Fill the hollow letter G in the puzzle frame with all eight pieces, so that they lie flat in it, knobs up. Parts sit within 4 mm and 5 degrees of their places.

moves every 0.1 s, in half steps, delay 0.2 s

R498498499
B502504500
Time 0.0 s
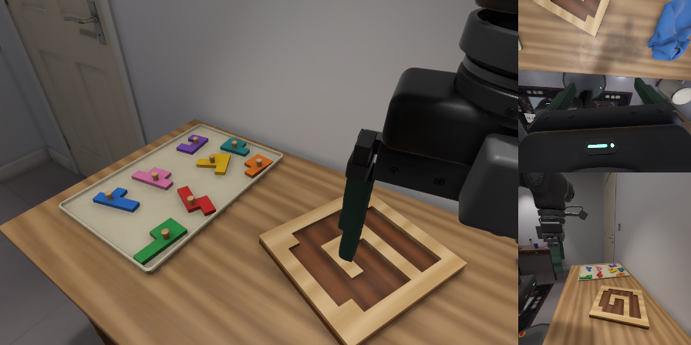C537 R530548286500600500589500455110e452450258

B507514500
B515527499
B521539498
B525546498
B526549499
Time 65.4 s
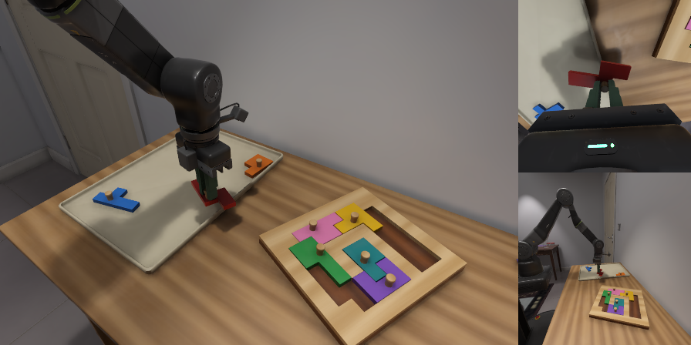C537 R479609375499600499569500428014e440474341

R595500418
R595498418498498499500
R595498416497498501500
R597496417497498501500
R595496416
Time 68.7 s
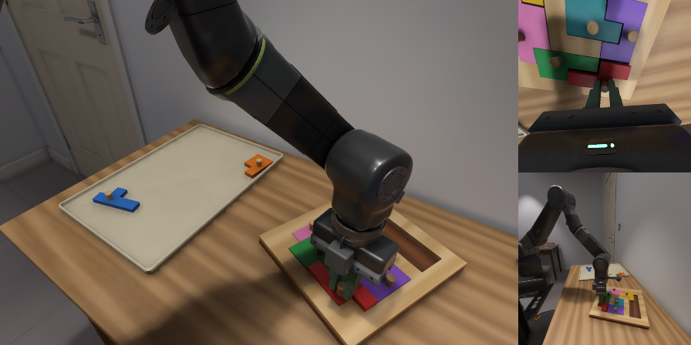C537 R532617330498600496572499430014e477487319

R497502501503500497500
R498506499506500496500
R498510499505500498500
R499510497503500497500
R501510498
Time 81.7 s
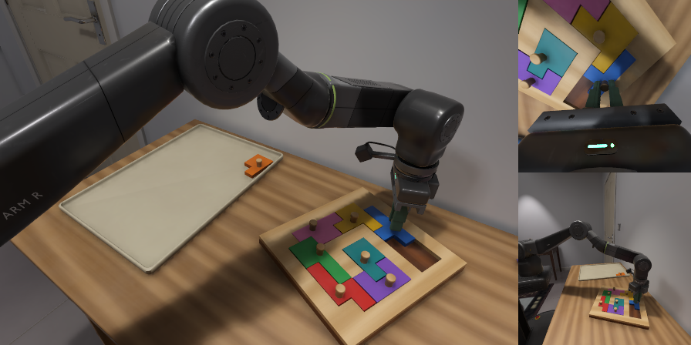C537 R567620368500600500524500597014e489523335

hold
R497506503502500501518
hold
hold
hold
R498494499501500498500
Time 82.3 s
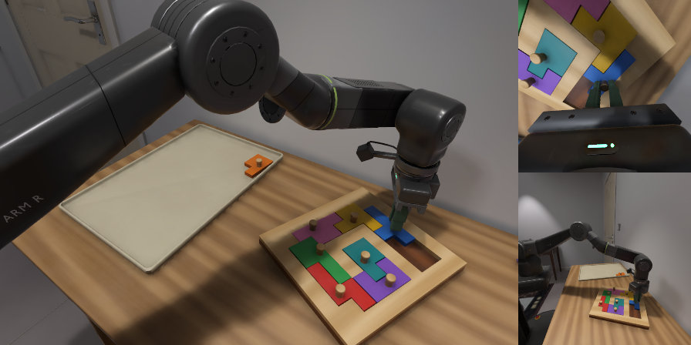C537 R567621368499600500524500597030e489525336

R498494499
hold
hold
hold
R497490497
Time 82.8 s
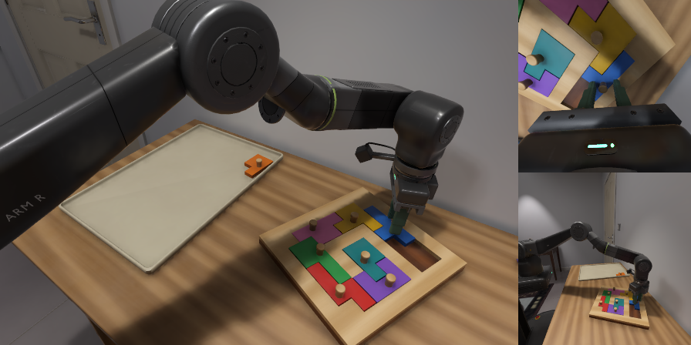C537 R567621368499600500524500597032e489524336

R497480497
R498466499
R494458504
R481466516500502500500
R462480530500504500500
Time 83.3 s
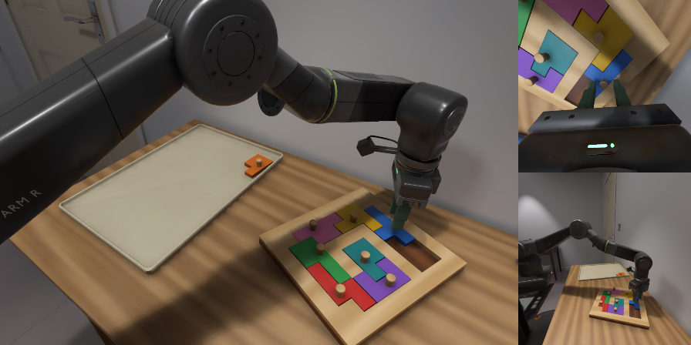C537 R567616368499600500524500597032e488522335

R437494552500506500500
R417498570500508500500
R404500579498508499500
R403498583498508499500
R400498584500508500500
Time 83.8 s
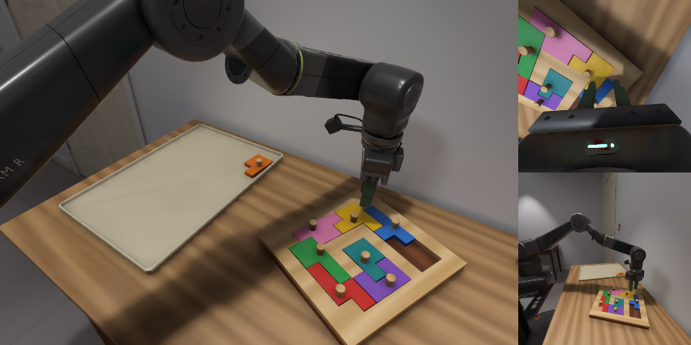C537 R552613382499600500529500596032e480513341

R398498583502510501500
R399496582500510500500
R402498581500508500500
R402500581500508500500
R402496581500510500500
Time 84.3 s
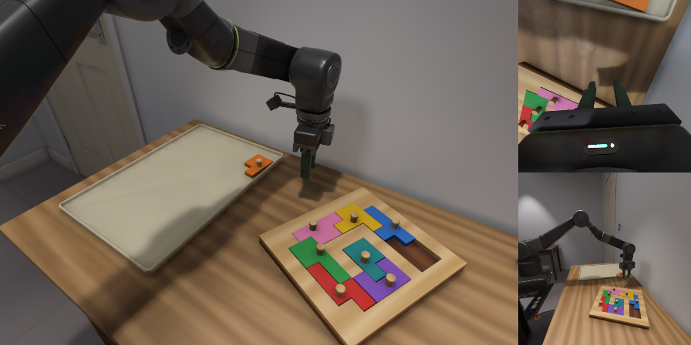C537 R522613407500600500538500592032e461506355

R409498573500508500500
R424500559502506501500
R449506540502504501500
R474508522
R491508507500502500500
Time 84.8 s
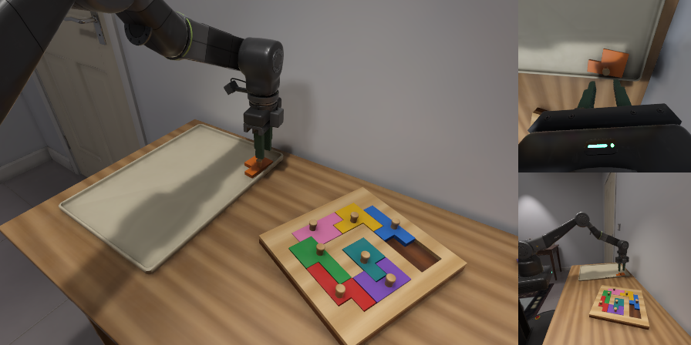C537 R500613425500600500544500590032e449507364

R500504500
R501502498
hold
hold
hold
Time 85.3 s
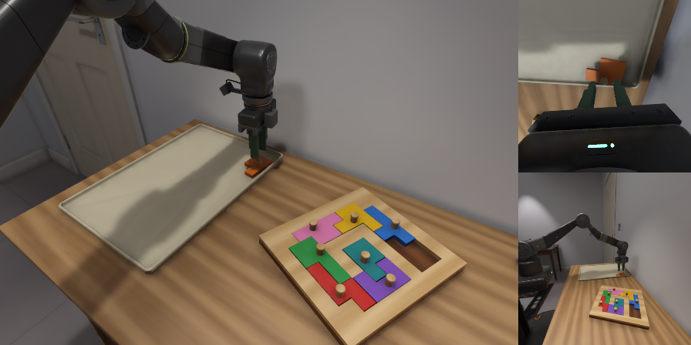C537 R499615426500600500545500589032e448508365

hold
hold
R501498498
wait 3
R500508496
R500520496
R502528496
R503528497
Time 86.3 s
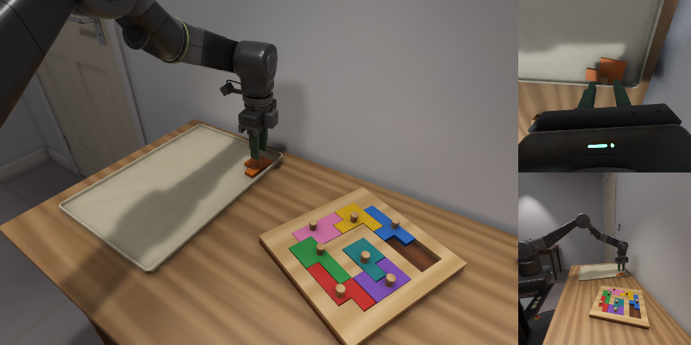C537 R499616426500600500545500589032e449510365

R502522496
R499514497
hold
hold
R499498497500500500468
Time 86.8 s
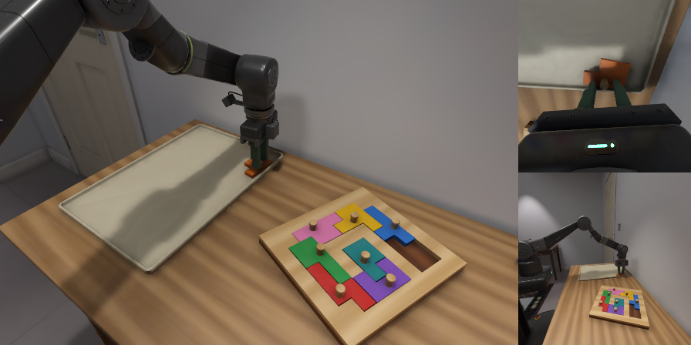C537 R500623425500600500545500589032e450513366

hold
hold
hold
hold
hold
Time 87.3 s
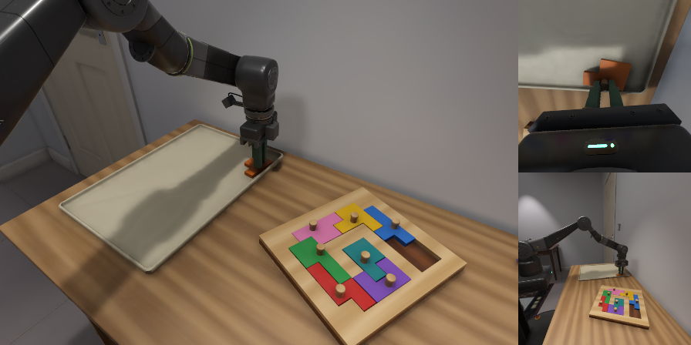C537 R500623425500600500545500589014e450513366

R498490499
R498480499
R498460499
R502444496500502500500
R510446487502508501500
R525458471502518501500
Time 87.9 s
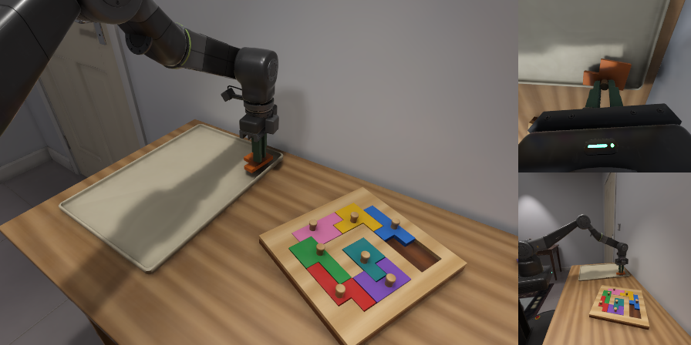C537 R500615425500600500546500589014e449508364

R547474450503536499500
R566486430503552499500
R577496417504560502500
R582498413504564500500
R583502409504566500500
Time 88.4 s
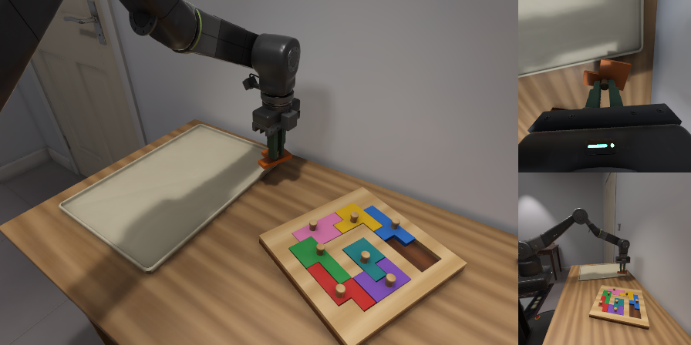C537 R514609410500600503575498566014e457501355

R584502407506566502500
R584500407506566502500
R581496408506566502500
R581496408506566502500
R586498408505566504500
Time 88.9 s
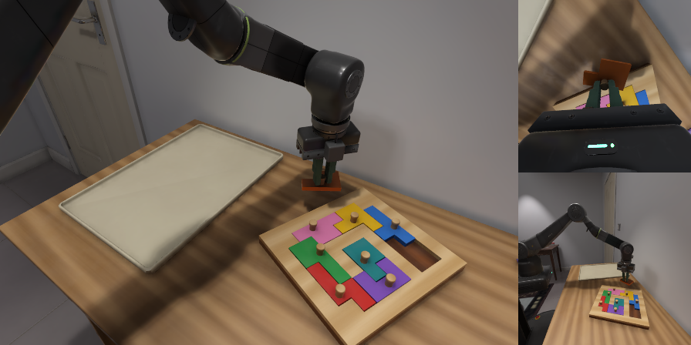C537 R538609385501600507600498507014e471499341

R585500410505566504500
R582500413505564504500
R574498416505560504500
R564496425505554504500
R544498445505540504500
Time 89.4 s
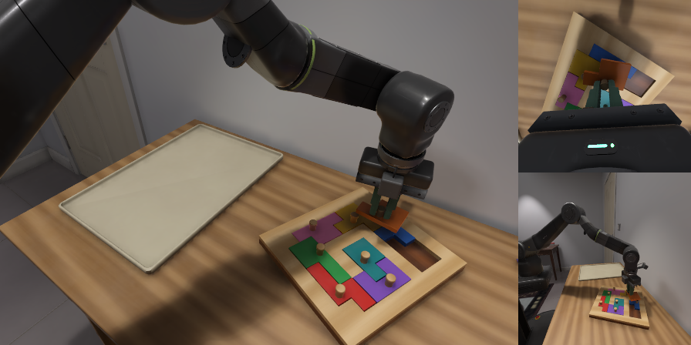C537 R561610361502599511585504448014e484503328

R526506468504524502500
R511518485500510500500
R502526494
R501522498
R499512497
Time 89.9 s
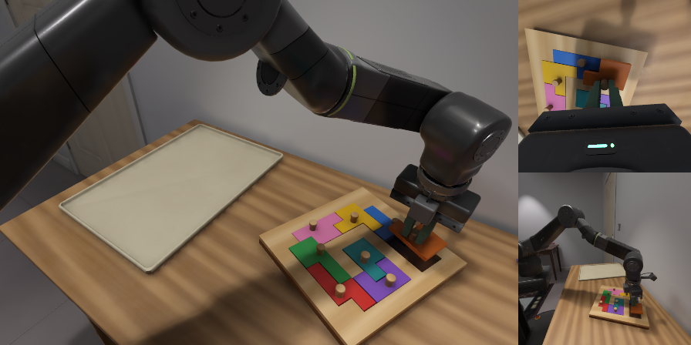C537 R568613352503599513572507431014e489508323

R499504497
hold
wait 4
R496498500
hold
R496496500
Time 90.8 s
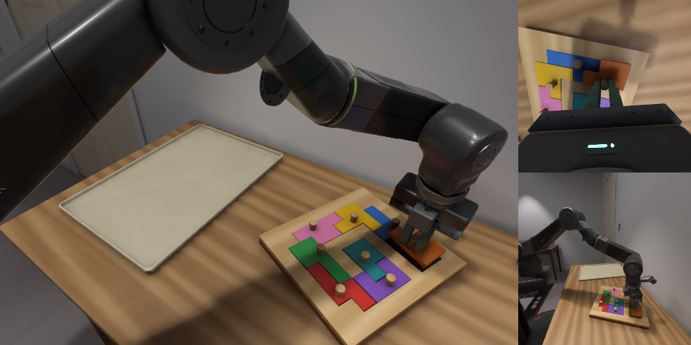C537 R569616352503599513573507432014e490509323

hold
hold
hold
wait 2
R497502497503502499500
R496506494503502497500
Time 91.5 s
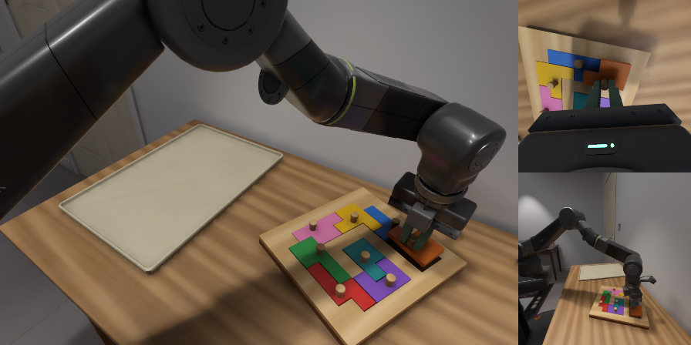C537 R568615352503599513573507432014e490509323

R495506496
R496504498
R496504494
R496500490
R497498492496500500500
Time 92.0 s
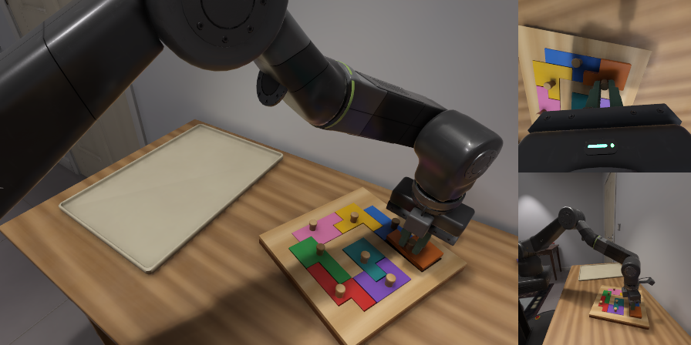C537 R568617351504599514572507431014e490509323

R499500497488500502500
R500506500486500503500
R499508502486500503500
R499508502488500504500
R499508502490500502500
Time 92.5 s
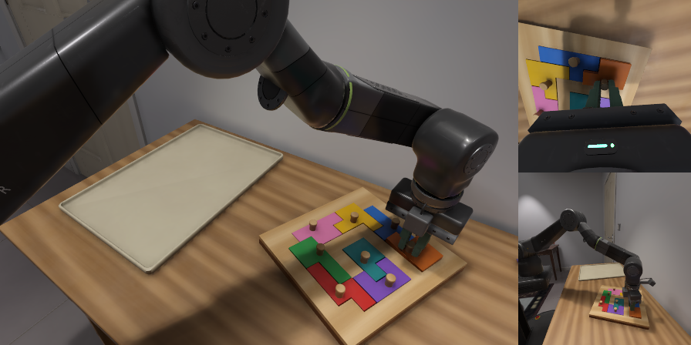C537 R568619351502600505572502431014e490512325

R499504502
hold
hold
R498500499501500498518
hold
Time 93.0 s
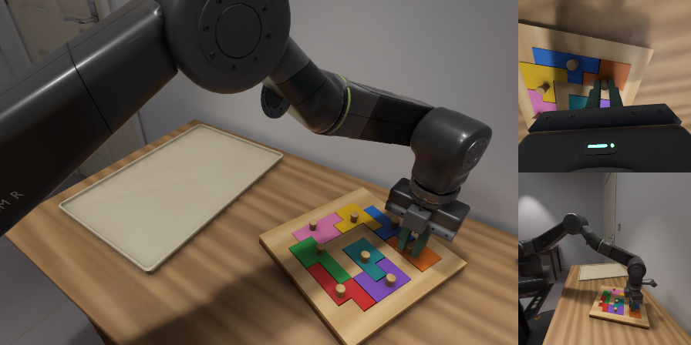C537 R568620351500600501572500430014e491515327

R498500499500500500500
hold
hold
hold
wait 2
R498490499
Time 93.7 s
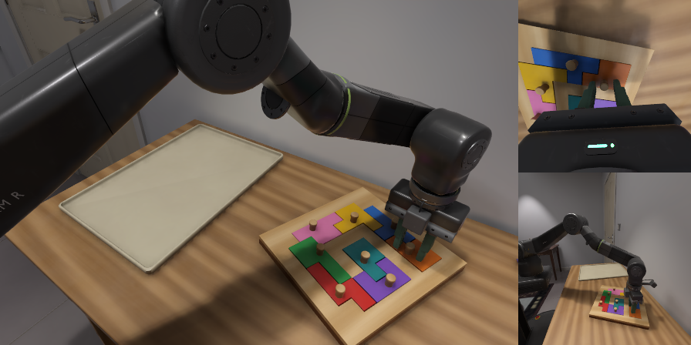C537 R568620351501600501572500430032e491515327

R498480499
R498456499
R494432498500500500540
R478410491500500500540
R459400483500500500540
R434400471500500500540
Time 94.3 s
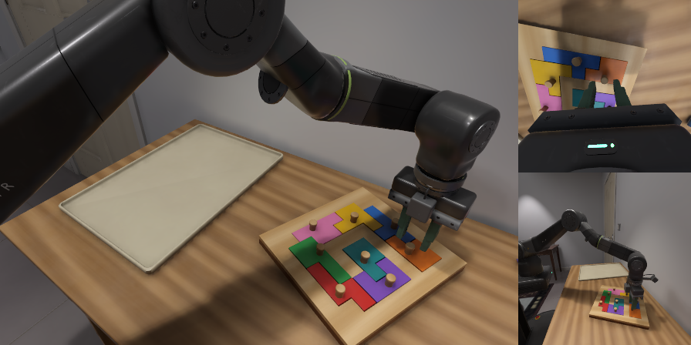C537 R567609351501600501572500430032e487505325

R415408460499500502540
R411424459499500502540
R421444465499500502538
R446466478
R470484488
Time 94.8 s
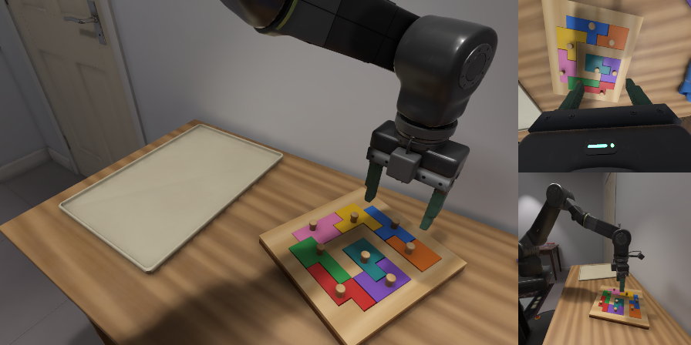C537 R548585342501600501572500431099e470478316

R489494495
hold
hold
R496498498
hold
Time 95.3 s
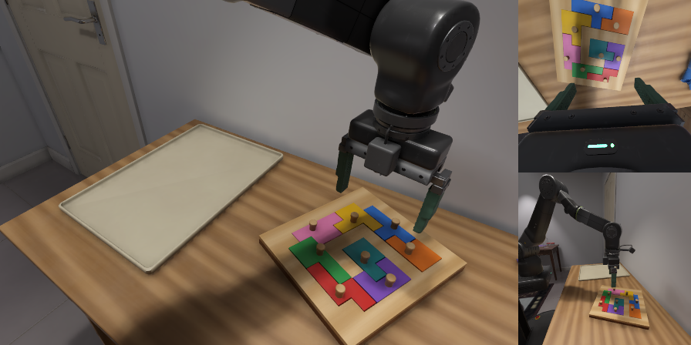C537 R543582340500600501572500431110e467475315

hold
hold
hold
hold
hold
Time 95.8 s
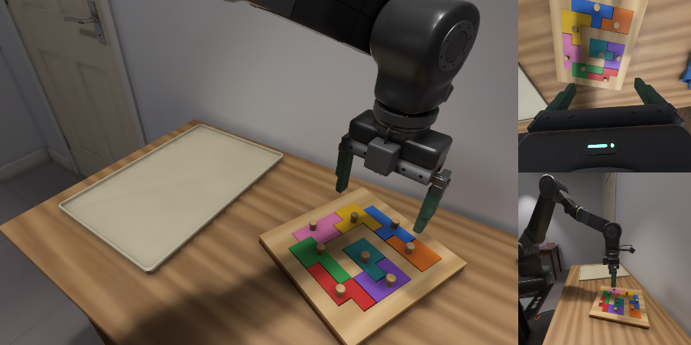C537 R543582340500600501572501431110e467475315

hold
hold
hold
hold
hold
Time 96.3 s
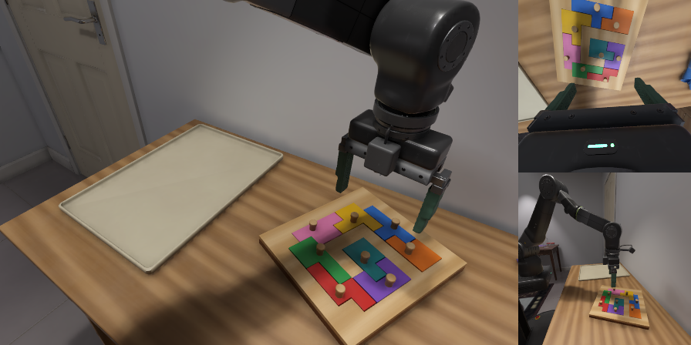C537 R543582340500600501572501431110e467475315

done
